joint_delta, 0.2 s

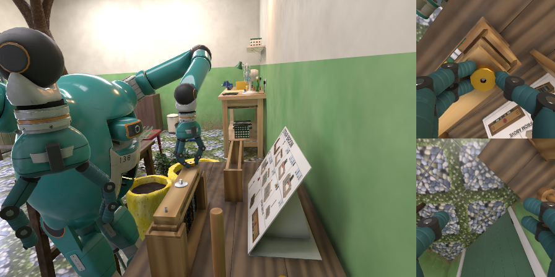R joints 80 124 -63 121 113 -84 -29, 310 -462 294, 0 0 -100, 68 74 0, 84, tips 0 -51 145, 12 50 147, -12 50 147. L joints 124 46 -100 121 -78 64 139, 352 36 194, 0 0 -100, 71 70 0, 20, tips 0 18 145, 12 -18 146, -12 -20 146. Torso joints 454. Base. Camera 589 -726 504, -21 94 -28, 98 20 -6

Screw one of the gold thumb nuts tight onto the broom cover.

R497497497500498502501501t500500500i500500500m500501500 L491498506498497504381485t500481492i500514495m500513495 T502
